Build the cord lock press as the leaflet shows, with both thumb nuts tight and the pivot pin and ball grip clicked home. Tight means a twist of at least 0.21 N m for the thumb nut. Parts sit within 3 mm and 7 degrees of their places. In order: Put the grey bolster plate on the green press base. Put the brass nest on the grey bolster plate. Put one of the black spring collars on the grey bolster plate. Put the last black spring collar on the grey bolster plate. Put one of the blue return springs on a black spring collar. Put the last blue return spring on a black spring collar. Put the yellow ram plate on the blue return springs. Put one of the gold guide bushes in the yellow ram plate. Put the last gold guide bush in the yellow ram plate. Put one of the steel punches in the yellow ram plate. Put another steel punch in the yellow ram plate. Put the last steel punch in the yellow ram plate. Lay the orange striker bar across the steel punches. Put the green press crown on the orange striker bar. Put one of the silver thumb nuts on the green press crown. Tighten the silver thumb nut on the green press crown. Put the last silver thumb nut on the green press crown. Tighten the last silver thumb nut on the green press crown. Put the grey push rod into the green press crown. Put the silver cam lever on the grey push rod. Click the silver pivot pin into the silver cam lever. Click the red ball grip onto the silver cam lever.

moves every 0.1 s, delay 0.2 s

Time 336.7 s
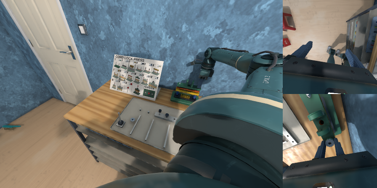C538 R601597397501600499565500576027e596533323 L388573241490599511563498577109e383536163 E458538

R500500501501553500500
R500500500501552500500
R500500500500552500500
R500500500500552500500
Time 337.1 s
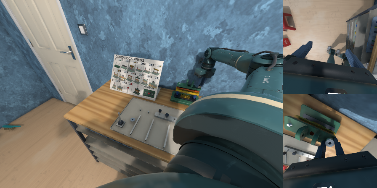C538 R600597395500600499600500509027e596533323 L388573241490599511563498577109e383536163 E458538

R500500501500553500500
R500500501500553500500
R501500501501552500500
R501500501501552500500
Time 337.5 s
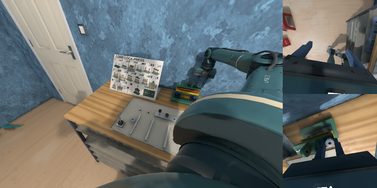C538 R598597395499600499578500438027e596533323 L388573241490599511563498577109e383536163 E458538

R501500501500553500500
R500500501500553500500
R501500501500553500500e498495500
R501500501500552500500
